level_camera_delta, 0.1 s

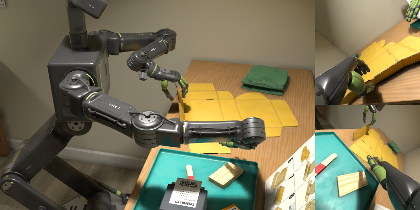R 239 828 1037, 0 100 0, -1 0 100, 29, tips 56 103 75, 27 143 97, 4 152 104, -18 142 100, -40 122 86. L 67 802 1443, 31 95 1, -95 31 -1, 35, tips 15 -22 124, 21 -71 125, 4 -72 125, -12 -73 121, -28 -74 109. Base. Camera 1732, -1 50 86, 100 2 0

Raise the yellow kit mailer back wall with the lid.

R500500500500500500501t499500500i500500500m500502498r500503497l500501499 L503508500500500502499t500499500i500501500m500500500r500501500l500500500 B500500500
